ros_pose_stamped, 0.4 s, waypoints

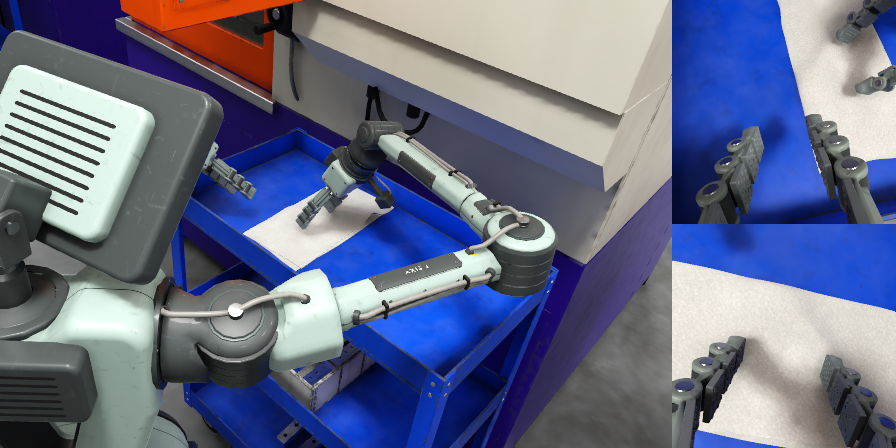R 585 -325 763, 32 34 -88, 73 -68 0, 68. L 599 -169 801, 29 -58 -76, -68 -69 26, 40. Camera -370 -254 1450, 80 -9 -60, -4 -99 10
right_pose: {position: {x: 0.5852, y: -0.3247, z: 0.7629}, orientation: {x: -0.890, y: -0.388, z: -0.220, w: 0.097}}
right_gripper: {position: 0.0678}
left_pose: {position: {x: 0.5989, y: -0.1690, z: 0.8005}, orientation: {x: 0.883, y: -0.317, z: 0.250, w: 0.238}}
left_gripper: {position: 0.0400}

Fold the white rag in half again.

right_pose: {position: {x: 0.6018, y: -0.3397, z: 0.7534}, orientation: {x: -0.890, y: -0.388, z: -0.220, w: 0.097}}
left_pose: {position: {x: 0.5991, y: -0.1689, z: 0.8003}, orientation: {x: 0.883, y: -0.317, z: 0.250, w: 0.238}}
